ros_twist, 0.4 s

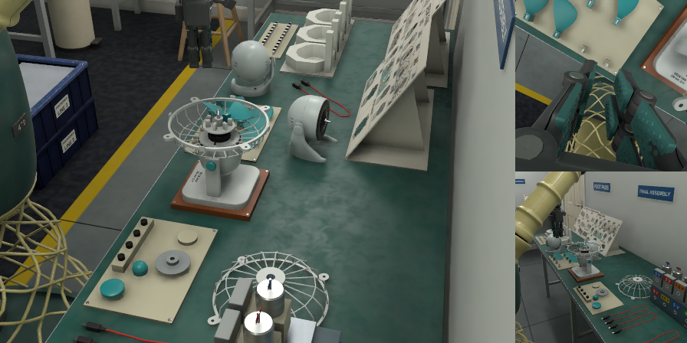R 522 278 222, 0 -1 -100, 14 -99 1, 22. Base. Camera 858 -1042 844, -13 81 -57, 99 15 -1

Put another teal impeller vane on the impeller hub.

twist: {linear: {x: -0.043, y: 0.153, z: -0.129}, angular: {x: 0.01, y: 0.00, z: -0.38}}
gripper: {position: 0.022}
cmd_vel: {linear: {x: 0.000, y: 0.000}, angular: {z: 0.000}}
